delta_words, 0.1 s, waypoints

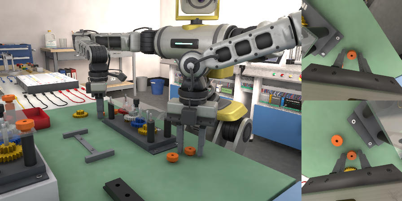R -182 271 839, 0 100 0, 13 0 -99, 38. L 96 270 546, -1 100 0, 93 1 -36, 38. Base. Camera 285, 0 26 97, 100 0 0

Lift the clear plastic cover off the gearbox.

R up 11 cw 2 L up 20 ccw 1 close 1 B500500500
